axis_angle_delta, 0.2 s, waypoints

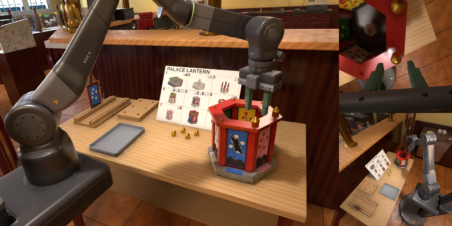R 469 -479 283, 0 0 -100, -29 -96 0, 44. Base. Camera -223 -630 610, 74 51 -44, 54 -84 -7

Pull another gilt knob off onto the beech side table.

position: 0.0 -0.1 -2.7; rotation: -0.58 0.10 0.81 0.8
base: 0.0 0.0 0.0
